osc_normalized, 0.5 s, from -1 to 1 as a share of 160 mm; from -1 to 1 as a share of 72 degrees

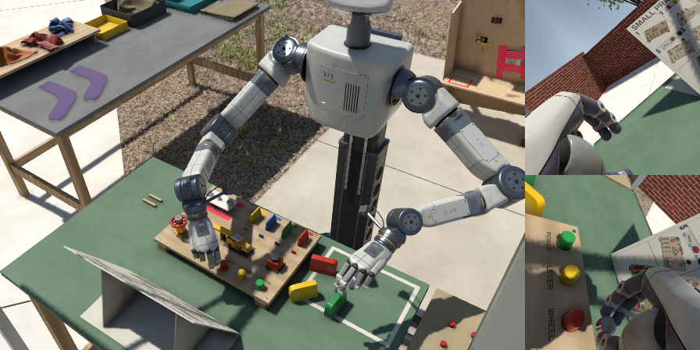R 664 -112 935, 0 0 -100, 59 81 0, 14, tips 15 32 124, 24 62 125, 6 60 125, -10 42 56, -22 42 51. L 590 275 1007, 48 -12 -87, -84 21 -50, 41, tips 15 -19 124, 24 -75 126, 7 -74 125, -10 -40 66, -22 -39 60. Base. Camera 1294 532 2013, -61 -44 -65, -57 82 -3

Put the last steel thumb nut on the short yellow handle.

[-0.267, 0.021, 0.110, 0.003, -0.003, 0.504, 1.00, 0.000, 0.000, 0.000, 0.000, 0.000, 0.000, 0.000, 0.000, 0.000, 0.000, 0.000, 0.000, 0.000, 0.000, 0.000, 0.000, 0.000, 0.000, 0.000, 0.000, 0.000, 0.15, 0.000, 0.000, 0.000, 0.000, 0.000, 0.000, 0.000, 0.000, 0.000, 0.000, 0.000, 0.000, 0.000, 0.000, 0.000, 0.000, 0.000, 0.000]
